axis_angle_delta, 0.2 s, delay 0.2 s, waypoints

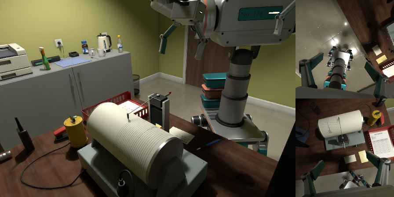R 474 -460 1154, 24 -24 -94, -70 -71 0, 144. L 419 -10 1202, 0 0 -100, 0 -100 0, 144. Camera 1108 -559 1317, -89 -3 -46, 0 100 -5

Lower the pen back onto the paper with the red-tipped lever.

done
